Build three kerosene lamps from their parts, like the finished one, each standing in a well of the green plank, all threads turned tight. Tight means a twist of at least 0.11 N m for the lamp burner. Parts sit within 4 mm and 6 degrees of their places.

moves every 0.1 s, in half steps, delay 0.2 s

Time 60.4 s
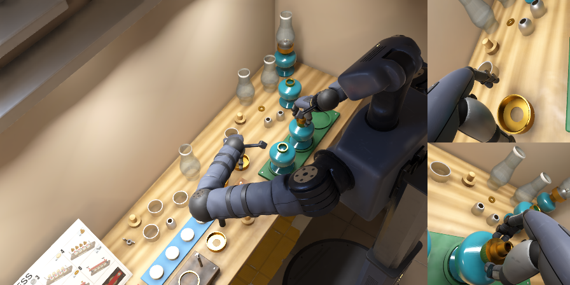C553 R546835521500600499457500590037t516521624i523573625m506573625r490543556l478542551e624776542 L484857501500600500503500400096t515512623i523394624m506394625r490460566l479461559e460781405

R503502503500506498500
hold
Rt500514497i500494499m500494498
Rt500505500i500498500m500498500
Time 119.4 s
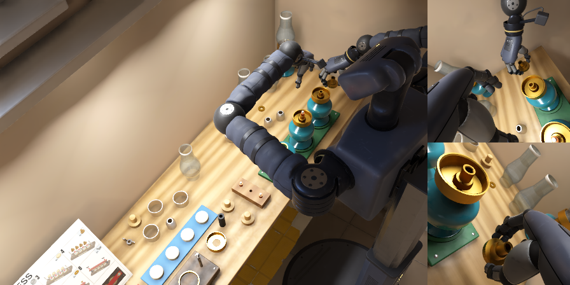C553 R583839572500600500401500513037t515520624i524572625m507572625r490541558l479541553e665755532 L545791535499600501449500414080t515501624i524407625m507406625r490459565l479461559e480748454

R460424446498462500500r500501499 L417472454498500499500
R452438435498462499500 L417476452
R446452427500464498500 L415478452
R442464421500464500500 L413480453
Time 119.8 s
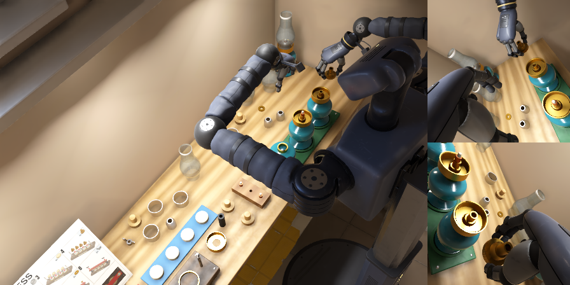C553 R577819564500600500401500483037t515520624i524572625m507572625r490542557l478542551e666751532 L527783525499600501449501414080t515501624i524407625m507406625r490459566l479461560e467746440

R441474417500462500500e462514523 L415484452
R439480418498462500500e451514528 L414486450
R439486418498464500500 L414486450
R439490416500464500500 L414490450
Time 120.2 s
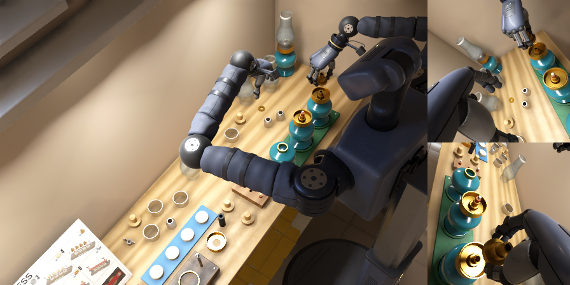C553 R564810546500600501410500455037t515520624i524572625m507572625r490542556l478542551e659754536 L508779514499600501449500414080t515501624i524407625m507406625r490459566l479461560e458746425

R438492414500464500500 L415492452
R439496416498464500500 L420494455498500499500
R439500416498462500500e411522523 L429494461
R439504416500462500500 L443496468
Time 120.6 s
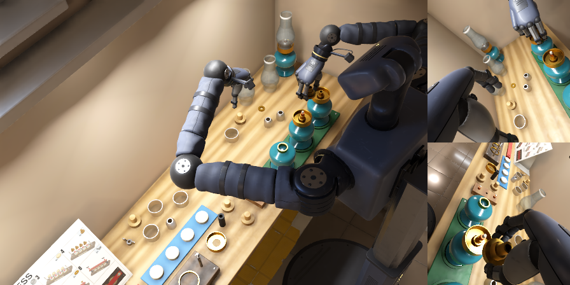C553 R551808528500600500427500432037t515520624i524572625m507572625r490542556l478542551e645759542 L488776503499600501449500414080t515501624i524407625m507406625r490459566l479461560e452747410

R439506416500464500500 L460498477
R441512417500464500500 L474500486
R442522419500462502500 L488500493
R450536430499462502500
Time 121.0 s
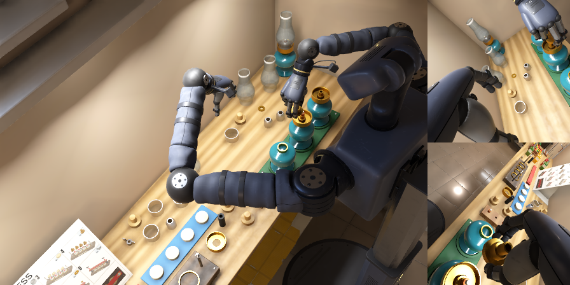C553 R537809509501600500449500414037t515520624i524572625m507572625r490542556l478542551e623765546 L476775496500600500449500414080t515501624i524407625m507406625r490459566l479461560e451748401

R468548450498464500500e428524484
R481552474500464500500
R493544489500464500500
R500530498500454500500
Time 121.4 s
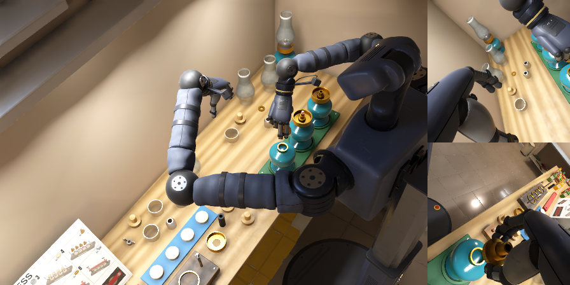C553 R526816494500600500476500403037t515520624i524572625m507572625r490542556l478542551e603771544 L474775495500600500449500414080t515501624i524407625m507406625r490459566l479461560e451748400

R500514500500440502500
R500502500500430502500
R500498500500426500500
R500498500500426500500e436482480 L500500500
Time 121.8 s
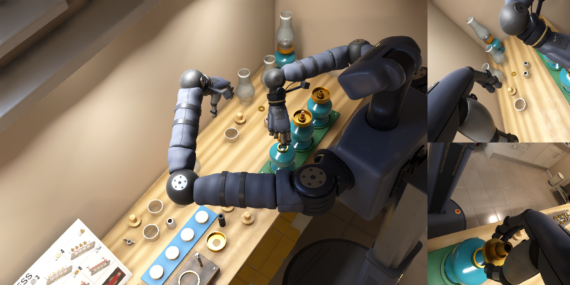C553 R525823492500600500513500401037t515520624i524572625m507572625r490542556l478542551e592774540 L474775495500600500449500414080t515501624i524407625m507406625r490459566l479461560e451748400

R500500498500428500500
R500498500502444500500
R500498500502474500500
hold
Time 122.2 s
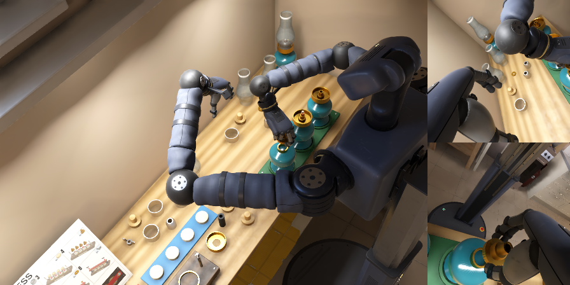C553 R525823492500600499564500423037t515520624i524572625m507572625r490542556l478542551e579771536 L474775495500600500449500414080t515501624i524407625m507406625r490459566l479461560e451748401

hold
hold
hold
R500516500
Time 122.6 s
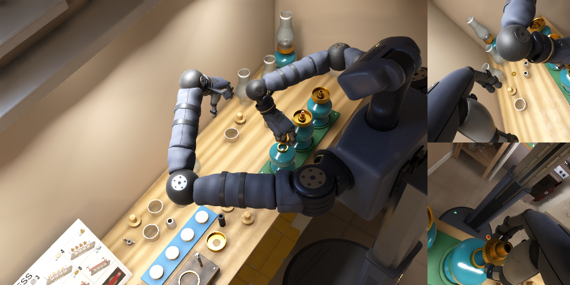C553 R525823492500600500573500431037t515520624i524572625m507572625r490542556l478542551e576771535 L474775495500600500449500414080t515501624i524407625m507406625r490459566l479461560e451748401

R500530502
R500534502
R500532500
R502528500
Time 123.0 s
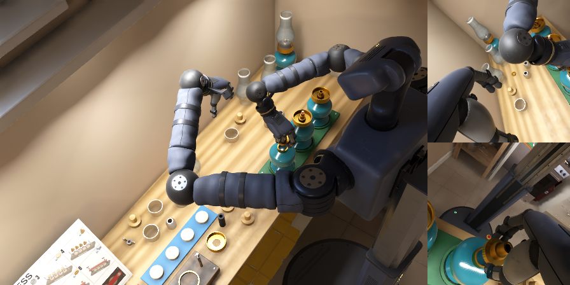C553 R525827492500600500572500431037t515520624i524572625m507572625r490542556l478542551e577772534 L474775495500600500449500414080t515501624i524407625m507406625r490459566l479461560e451748401

R502522500
R500518500
R500514498
R500508500
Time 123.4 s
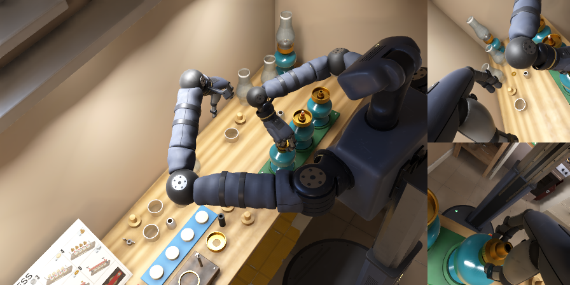C553 R525833493500600500572500431037t515520624i524572625m507572625r490542556l478542551e577775533 L474775495500600500449500414080t515501624i524407625m507406625r490459566l479461560e451748401

hold
hold
R500506500500540500500e528506514
R500506500500582500500
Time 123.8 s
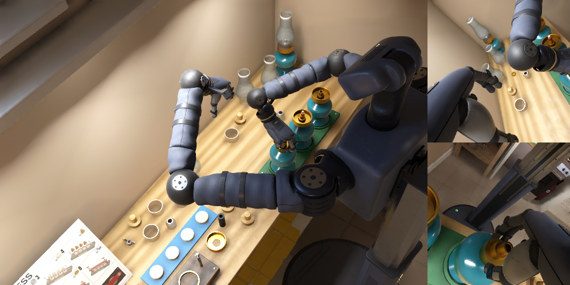C553 R525834493500600500572500431037t516520624i524571625m507572625r490542556l478542551e577776533 L474775495500600500449500414080t515501624i524407625m507406625r490459566l479461560e451748401

R500506500498598500500
R500506500498600500500e586514525
R500506500500600500500
R500506500500598500500
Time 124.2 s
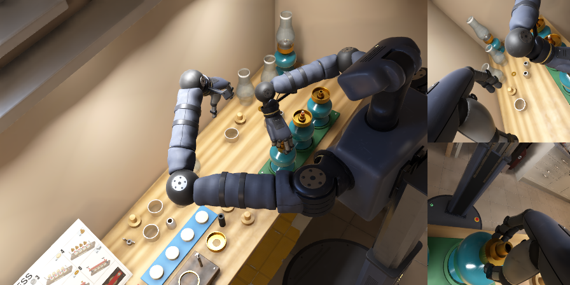C553 R525834492500600500532500405037t516520624i524571625m507571625r490542556l478542551e588778537 L474775495500600500449500414080t515501624i524407625m507406625r490459566l479461560e451749401

R500506502500598500500
R500506502500600500500
R502504500498598500500e572528491
R502504500498594500500e564560468
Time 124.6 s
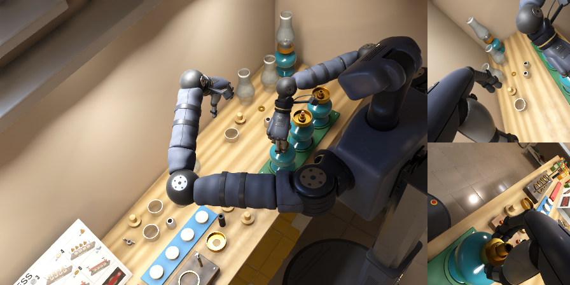C553 R525834492500600501459501409037t515519624i524571625m507571625r490542556l478542551e606780541 L474775495500600500449500414080t515501624i524407625m507406625r490459566l479461560e451748400

R502506500500594500500
R502506500502594500500
R502504500500596500500
R502504500500598500500
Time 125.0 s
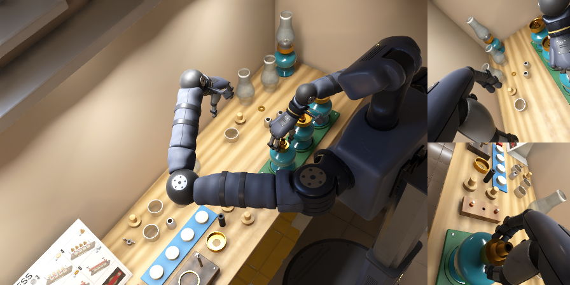C553 R525834492501600500409500459037t515520624i524571625m507572625r490542556l478542551e619789536 L474775495500600500449500414080t515501624i524407625m507406625r490459566l479461560e451748400

R502504500500600500500
R502504500500600500500
R502504500502600500500t503518497r500501499
R502504500501598498500
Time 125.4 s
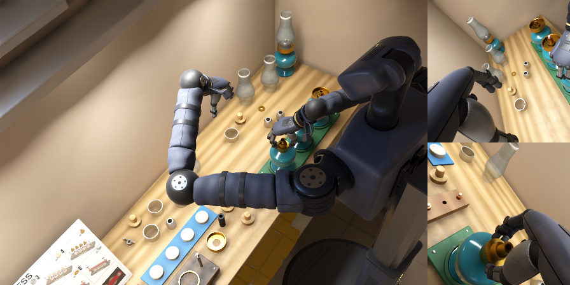C553 R525834492500600499405500531037t515520624i524571625m507572625r490542556l478542551e617803525 L474775495500600500449500414080t515501624i524407625m507406625r490459566l479461560e451748400

R501504498501566498500
R501504498502526500500
R504504499500506500500
hold
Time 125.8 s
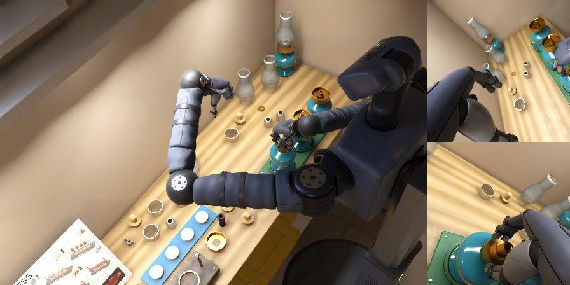C553 R525834493500600500443500582037t515520624i524571625m507572625r490543556l478542551e606814509 L474775495500600500449500414080t515501624i524407625m507406625r490459566l479461560e451748401

Rt502515497i498492498m500492498
R501502498t500506499i499496499m500497499
R501500498t499499500i501500500m500501500
R500500500t499498500i500501500m500502500
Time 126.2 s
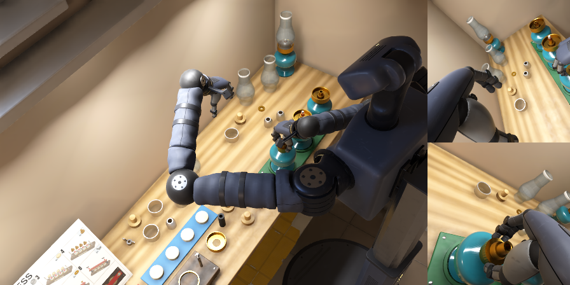C553 R525834493500600500445500583037t516520624i524572625m507572625r490543556l478542551e606815508 L474775495500600500449500414080t515501624i524407625m507406625r490459566l479461560e451748401

R500498500500498500500t500497500i500502500m500502500
R500498500500466500500t500496500i500504500m500503500e522482534
R500498500500426500500t500495500i500506500m500505500r500499504l500499503
R502500501500406500500t500497500
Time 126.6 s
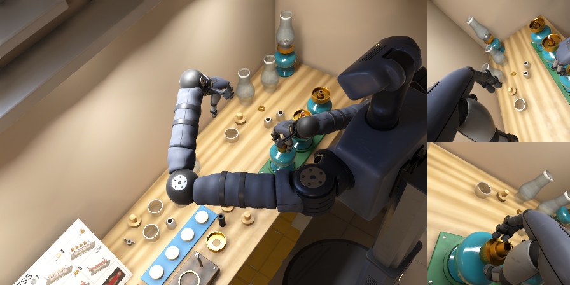C553 R525834492500600500441500581042t515517624i524575625m507575625r490543556l478542551e605815508 L474775495500600500449500414080t515501624i524407625m507406625r490459566l479461560e451748400

R503498503498402500500i499503500r500498507l501498506
R502498501498402500500l500499504e546428573
R500498500499402502500r500500503l500500503
R498500500498402500500r500500502l500500502
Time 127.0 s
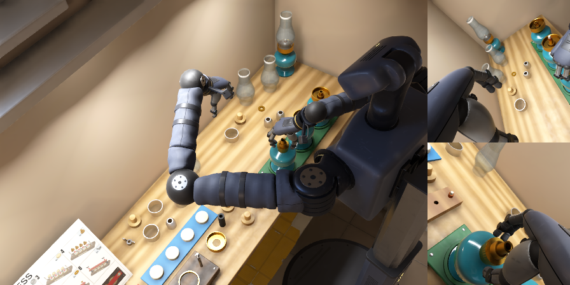C553 R525834493501600500403501524051t515514624i524580625m507580625r490541561l478540555e617804523 L474775495500600500449500414080t515501624i524407625m507406625r490459566l479461560e451748400

R498498500498402500500r500500502
R499498502499404502500
R499498502499406502500r500500502l501500501
R500498502498406500500r500499501
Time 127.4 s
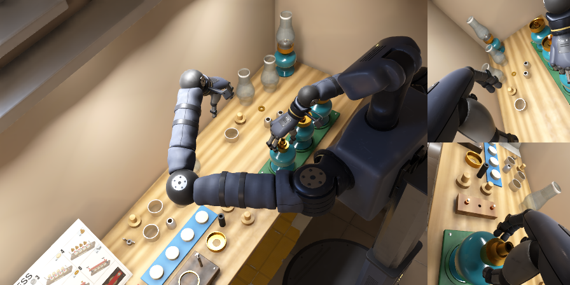C553 R525834492501600501412501452051t515514624i524580625m507580625r490541565l478539558e619789536 L474775495500600500449500414080t515501624i524407625m507406625r490459566l479461560e451748400

R500498500498404499500
R498498499500402500500l500500501
R498498499500402500500
R500498500500402500500
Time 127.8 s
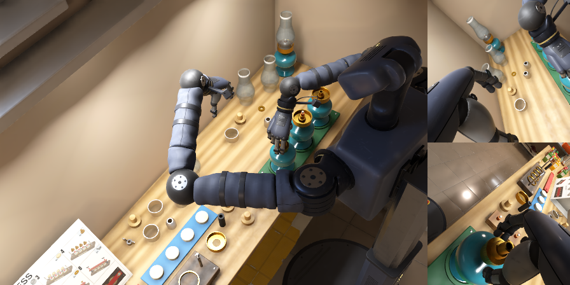C553 R525834493500600500467500406051t515514624i524580625m507580625r490540566l479539559e607783539 L474775495500600500449500414080t515501624i524407625m507406625r490459566l479461560e451748401

R500500500500402500500
R500500500500402500500
R500500500502404500500
R500500500502432500500
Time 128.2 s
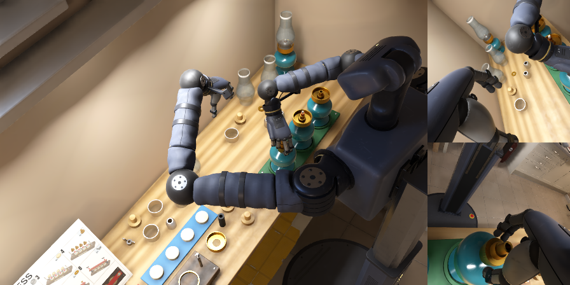C553 R525834493499600500540500408051t515514624i524580625m507580625r490540566l479539560e589781536 L474775495500600500449500414080t515501624i524407625m507406625r490459566l479461560e451748401

hold
R500500500500496500500
R502500501500500500500
Rt500502500i500498500m500498500
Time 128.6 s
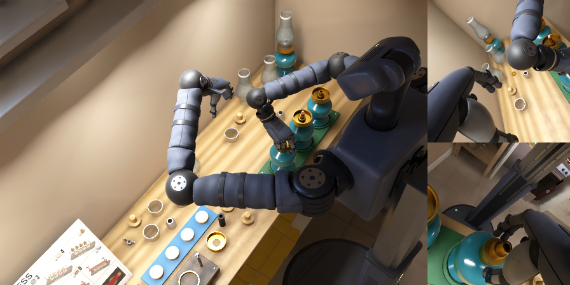C553 R525834493500600500572500431051t515514624i524580625m507580625r490540566l479539560e577778532 L474775495500600500449500414080t515501624i524407625m507406625r490459566l479461560e451748401

Rt500510500i500490500m500490500
R500500502t500512500i500488500m500488500
Rt500504500i500496500m500496500
Rt500504499m500499499l500500499
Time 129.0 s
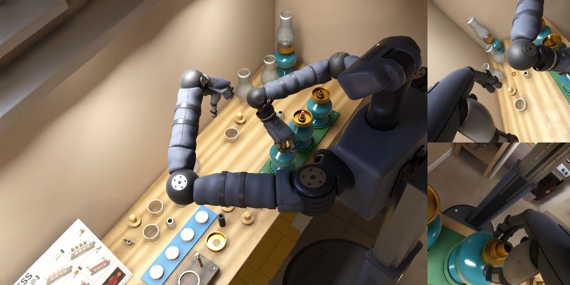C553 R525834493500600500573500431040t515519624i524574625m507574625r490540566l479539560e577778532 L474775495500600500449500414080t515501624i524407625m507406625r490459566l479461560e451748401

Rt501511498i499498499m499496498r500500497l500500497
Rt501517496i499494498m499493497l501500497
R500502500t502515497r500500497
R500506500t502517497i500491499m500490498r500500497l501501498
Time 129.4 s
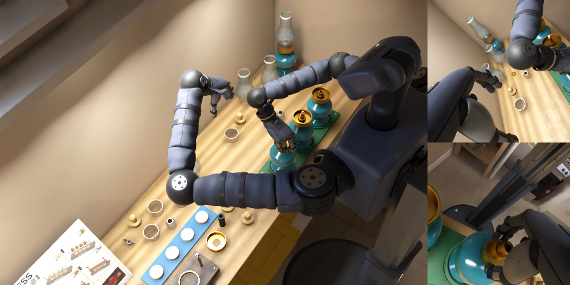C553 R525834493500600500572500431038t515520624i523573625m506574625r490540564l478539558e578778532 L474775495500600500449500414080t515501624i524407625m507406625r490459566l479461560e451748400

R502506500500530500500m500490498l500500498
R502504500500570500500t501516497r500500497l500500498e553510522
R502506500500592500500r500500497l500500498
R500506502500598500500
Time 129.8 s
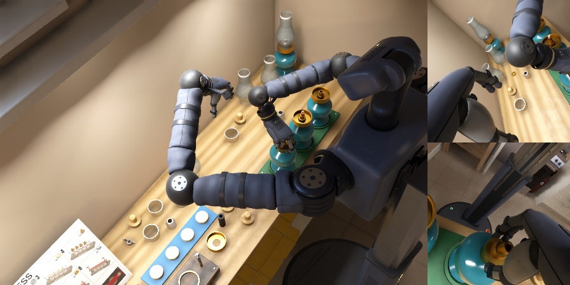C553 R525834493500600500560500420037t516521624i524572625m506573625r490540561l479540555e579779532 L474775495500600500449500414080t515501624i524407625m507406625r490459566l479461560e451748400

R500504502500600500500t501517496i498493498r500501498l500501498
R500506502500600500500
R500506502500598500500e587508512
R500504502500598502500r499501499l500501498
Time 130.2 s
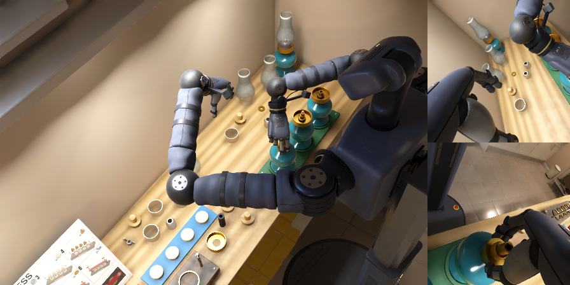C553 R525834493500600501491501400037t515521624i524572625m506573625r490540558l479541553e597782537 L474775495500600500449500414080t515501624i524407625m507406625r490459566l479461560e451748400

R500504502500598502500
R500504502498596500500e562528485
R500504502498596500500r500501499e550550468
R500504502500598500500
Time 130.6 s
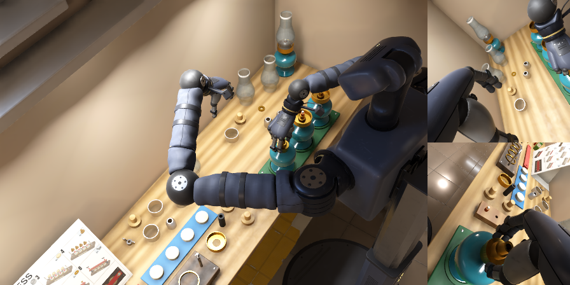C553 R525834493500600501426501432037t516521624i523573625m506573625r490541557l478542551e614784539 L474775495500600500449500414080t515501624i524407625m507406625r490459566l479461560e451749400

R500504502502600500500
R500504502502600500500
R501504504500600502500
R501504504500600502500
